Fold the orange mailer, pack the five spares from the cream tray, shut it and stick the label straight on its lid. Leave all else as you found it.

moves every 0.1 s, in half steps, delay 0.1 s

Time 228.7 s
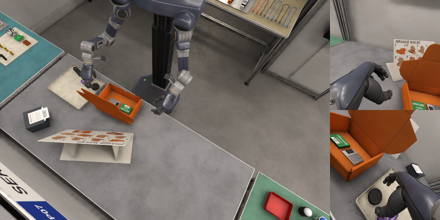C564 R389782433500600500477499403069t515505624i524588626m506589625r490540566l478539560e405772522 L495747370429571502503500600035t515478625i523428626m506428625r490460566l478461560e545773442

hold
hold
R503528500
R504558498
R506560500
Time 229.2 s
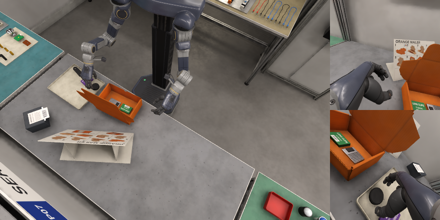C564 R389788432500600500477500403069t515505624i524588626m506589625r490540566l478539560e409774524 L495747370429571502503500600035t515478625i523428626m506428625r490460566l478461560e545773442

R501544501
R500524503
hold
hold
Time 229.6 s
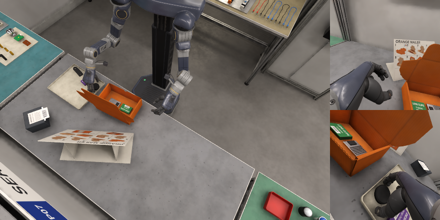C564 R389794432500600499477499403069t515505624i524588626m506589625r490540566l478539560e414776525 L496747370429571502503500600035t515478625i523428626m506428625r490460566l478461560e545773442

R501500501
Rt500505500i500496500m500496500
Rt500512500i500489500m500488500
Rt500512500i500488500
Rt500510500i500490500m500489500
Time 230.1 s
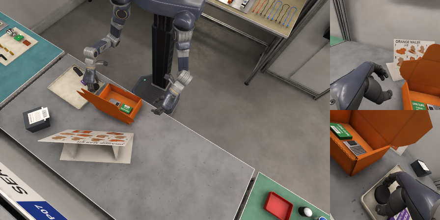C564 R389794432500600499477499403052t515513624i524580626m506581625r490540566l478539560e414776525 L496747370429571502503500600035t515478625i523428626m506428625r490460566l478461560e545773442

Ri499499500m500499500l500500499
Rt501514498i499496499m500496499r500500497l501500497
Rt501521496i499493498m500494498
Rt501519497i499492499m500493498r500500497l501501497
Rt501520497i499488499m500489498r500500497l501501497
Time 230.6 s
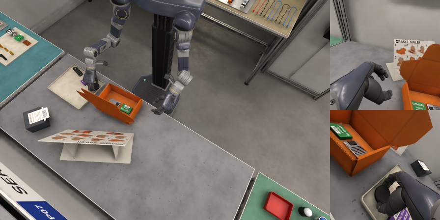C564 R389794432500600500477499403049t515516624i524579625m506581625r490540563l479539557e414776525 L496747370429571502503500600035t515478625i523428626m506428625r490460566l478461560e545773442

R499488501
R500472503r500500497l500500498
R501446501t501521496i499490498r500501497l500500498e459480492
R501430501
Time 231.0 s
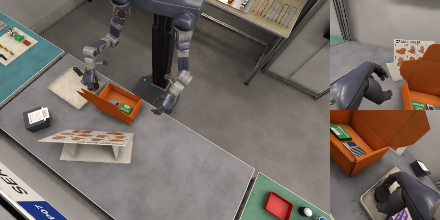C564 R389790432500600500477500403049t515515624i524578626m507579625r490540560l479540554e409774524 L495747369429571502503500600035t515478625i523428626m506428625r490460566l478461560e545773442

R501450501r500501498l500501498
hold
Ri499490499r500501498
hold
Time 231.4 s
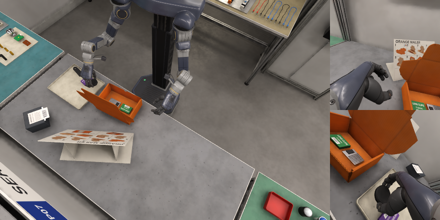C564 R389782432500600500477499403049t515515624i524578625m507579625r490541558l479541552e405771522 L495747370429571502503500600035t515478625i523428626m506428625r490460566l478461560e545773442

Rl500501499
Rr499501499
hold
R500500500
hold
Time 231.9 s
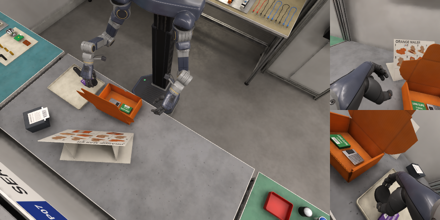C564 R389782432500600500477500403049t515515624i524578625m507580625r490542556l478542551e405771522 L495747370429571502503500600035t515478625i523428626m506428625r490460566l478461560e545773442

hold
hold
R513468460501506501500
R528438417501512501500
R549438406500516500500
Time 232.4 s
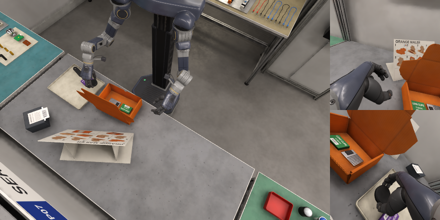C564 R391777426499600500474500403049t515515624i524578625m507580625r490542556l478542551e397766513 L495747370429571502503500600035t515478625i523428626m506428625r490460566l478461560e545773442

R565454416499516499500
R588474432499514501500e500468415
R607494444499514501500e518480422
R613514449497514500500e534490428
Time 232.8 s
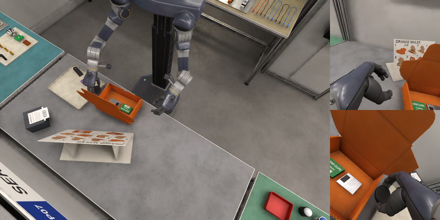C564 R407769408499600500463500407049t515515624i524578625m507580625r490542556l478542551e396759493 L495747369429571502503500600035t515478625i523428626m506428625r490460566l478461560e545773442

R606534454499514499500e542496438
R570572469500508500500e539516479
R532600486e532534519
R508584500e519530529
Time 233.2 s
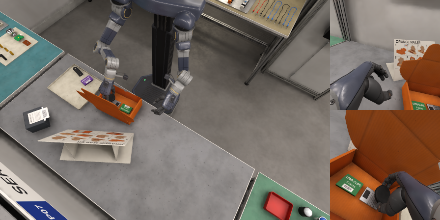C564 R426781399499600501456500410049t515515624i524578625m507580625r490542556l478542551e404762487 L496747369429571502503500600035t515478625i523428626m506428625r490460566l478461560e545773442

R499550504e508518521
R497522503
R500506503
R500500503
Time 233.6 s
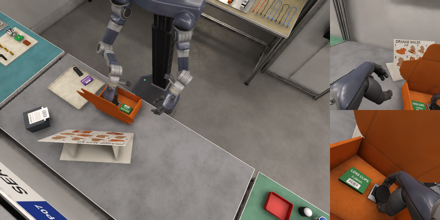C564 R427791399499600500456500410049t515515624i524578625m507580625r490542556l478542551e406764490 L496747370429571502503500600035t515478625i523428626m506428625r490460566l478461560e545773442

hold
Rt501516497i499492499m499492498r500501500
Rt500505500i500497500m500497500
Rt500499500i500501500m500501500r500499500
Rt500498500i500502500m500502500r500499500
Rt500497500i500504500m500504500
Rt500496500i500504500m500504500
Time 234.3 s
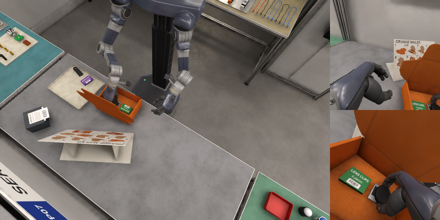C564 R427791399499600500456500410054t515513624i524581625m506582625r490542556l478542551e406764490 L496747369429571502503500600035t515478625i523428626m506428625r490460566l478461560e545773442

Rt500491500i500508500m500508500r500500503l500499501
Rt500493500m500505500r500499504l501498505
Rr500499508l500499504
Rr500499506l500499503
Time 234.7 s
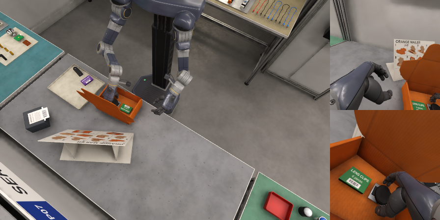C564 R427791399499600500456500410069t515505624i524588625m506588625r490541561l478540555e406764490 L496747369429571502503500600035t515478625i523428626m506428625r490460566l478461560e545773442

R499492501l500500502
R496464504r500500502
R493432507r500500502l501500502
R493418507
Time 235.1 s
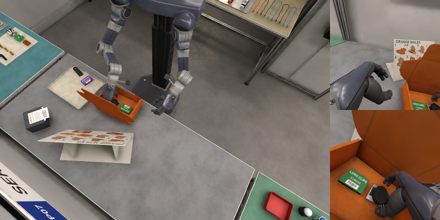C564 R426784399499600500456500410069t515504624i524588625m506588625r490540565l478540557e404762488 L496747369429571502503500600035t515478625i523428626m506428625r490460566l478461560e545773442

R485420510500496500500l500500502
R446438529500472500500e458482524
R404460550500448500500e442494571
R382480562500436500500e445500588
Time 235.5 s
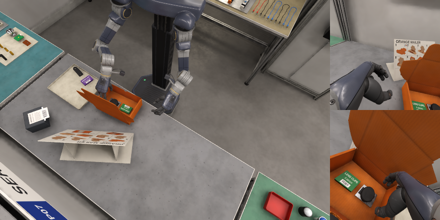C564 R415770405499600500475500403069t515504624i524589625m506588625r490540566l478540559e396758493 L496747369429571502503500600035t515478625i523428626m506428625r490460566l478461560e545773442

R379494565501434499500
R391508573501434499500
R407522583499432499500l501499501
R418536594499432499500
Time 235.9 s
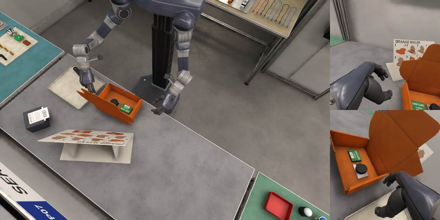C564 R393771419500600500519500402069t515504624i524589625m506588625r490540566l478540559e390759507 L495747370429571502503500600035t515478625i523428626m506428625r490460566l478461560e545773442

R421542599500434500500
R424544602501434501500
R430540596500438500500e477478533
R458524560500460500500
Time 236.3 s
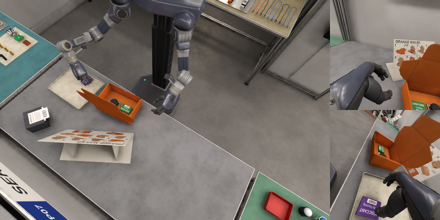C564 R373781443500600499568499427069t515504624i524589625m506588625r490540566l479539560e387757522 L495747370429571502503500600035t515478625i523428626m506428625r490460566l478461560e545773442

R487508520
hold
hold
hold
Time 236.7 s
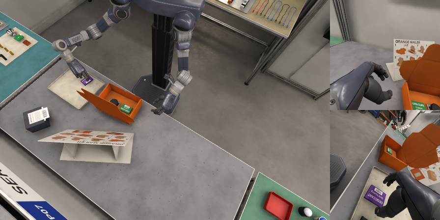C564 R372782445500600499572499431069t515504624i524589625m506588625r490540566l479539560e386756522 L495747370429571502503500600035t515478625i523428626m506428625r490460566l478461560e545773442

hold
R503528503t500502500i500499500m500499500
R504554501t500509500i499496500m500496500r500500498l500500499
R503558500t500503500i500498500m500498500r500500499l500501500
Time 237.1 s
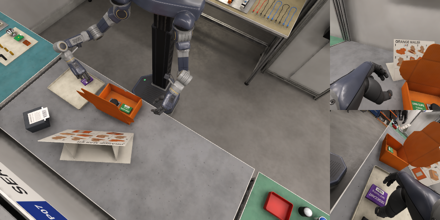C564 R372788445500600499572499431066t515507624i524587625m506587625r490540566l479539560e388759523 L495747370429571502503500600035t515478625i523428626m506428625r490460566l478461560e545773442

R501546501t500510500i500494500m500494500r500500498l500501498
R503524503t500498500i500501500m500501500r500500501l500500501
R503506503t500497500i500501500m500501500
Rm500503500
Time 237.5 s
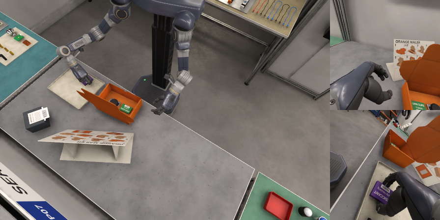C564 R372794445500600499572499431060t515510624i524586625m506585625r490540566l479539560e390761523 L496747370429571502503500600035t515478625i523428626m506428625r490460566l478461560e545773442

Rt501495500
Rt500503500i500496500m500496500
Rt500511500i500488500m500488500
hold
Rt500511500i500489500m500494500
